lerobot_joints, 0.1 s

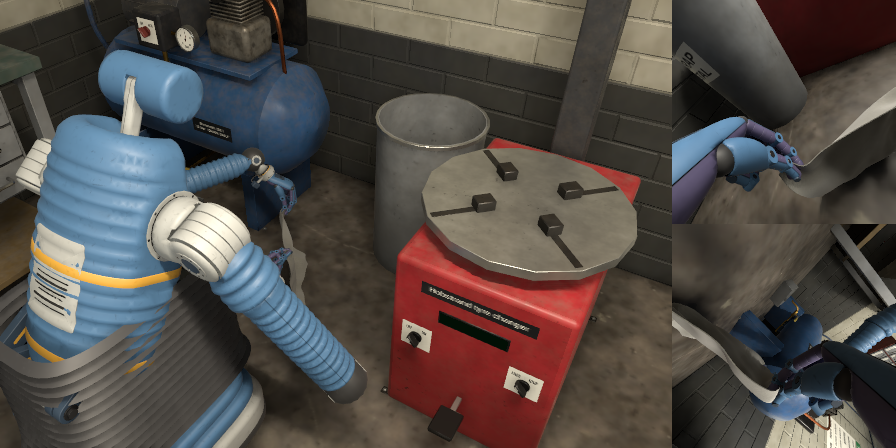R joints 44 29 -68 98 -88 -27 27, 687 29 227, 100 1 0, -1 100 -1, 0, tips 8 40 143, 23 39 142, 6 49 146, -9 36 57. L joints 63 28 -39 77 65 -62 -27, 873 183 242, -11 -9 -99, -65 76 0, 0, tips 15 -37 143, 26 -46 144, 7 -43 143, -9 -36 57. Torso joints 30. Camera -512 -952 1584, 66 43 -62, 54 -84 -1
{"right_j1.pos": 43.9, "right_j2.pos": 29.5, "right_j3.pos": -67.6, "right_j4.pos": 98.1, "right_j5.pos": -88.0, "right_j6.pos": -27.3, "right_j7.pos": 26.7, "right_grip.pos": 0, "right_thumb_x.pos": 7.8, "right_thumb_y.pos": 39.9, "right_thumb_z.pos": 142.9, "right_index_x.pos": 22.8, "right_index_y.pos": 39.3, "right_index_z.pos": 141.7, "right_middle_x.pos": 6.2, "right_middle_y.pos": 49.4, "right_middle_z.pos": 145.9, "right_ring_x.pos": -8.8, "right_ring_y.pos": 36.0, "right_ring_z.pos": 57.2, "left_j1.pos": 63.3, "left_j2.pos": 28.4, "left_j3.pos": -39.3, "left_j4.pos": 77.1, "left_j5.pos": 64.7, "left_j6.pos": -61.6, "left_j7.pos": -26.6, "left_grip.pos": 0, "left_thumb_x.pos": 14.9, "left_thumb_y.pos": -37.3, "left_thumb_z.pos": 143.2, "left_index_x.pos": 25.9, "left_index_y.pos": -45.7, "left_index_z.pos": 144.1, "left_middle_x.pos": 6.7, "left_middle_y.pos": -42.6, "left_middle_z.pos": 142.6, "left_ring_x.pos": -8.9, "left_ring_y.pos": -36.1, "left_ring_z.pos": 57.2, "t1.pos": 29.8}

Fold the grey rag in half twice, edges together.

{"right_j1.pos": 42.0, "right_j2.pos": 27.1, "right_j3.pos": -67.2, "right_j4.pos": 97.6, "right_j5.pos": -83.3, "right_j6.pos": -28.6, "right_j7.pos": 21.1, "right_grip.pos": 0, "right_thumb_x.pos": 18.1, "right_thumb_y.pos": 80.3, "right_thumb_z.pos": 131.9, "right_index_x.pos": 16.7, "right_index_y.pos": 23.2, "right_index_z.pos": 131.8, "right_middle_x.pos": 4.0, "right_middle_y.pos": 22.2, "right_middle_z.pos": 128.6, "right_ring_x.pos": -8.7, "right_ring_y.pos": 35.4, "right_ring_z.pos": 57.6, "left_j1.pos": 61.6, "left_j2.pos": 29.8, "left_j3.pos": -38.8, "left_j4.pos": 77.7, "left_j5.pos": 65.7, "left_j6.pos": -60.8, "left_j7.pos": -27.9, "left_grip.pos": 0, "left_thumb_x.pos": 18.9, "left_thumb_y.pos": -79.8, "left_thumb_z.pos": 131.5, "left_index_x.pos": 16.3, "left_index_y.pos": -23.4, "left_index_z.pos": 131.3, "left_middle_x.pos": 3.8, "left_middle_y.pos": -22.9, "left_middle_z.pos": 129.4, "left_ring_x.pos": -8.8, "left_ring_y.pos": -36.2, "left_ring_z.pos": 57.2, "t1.pos": 30.1}
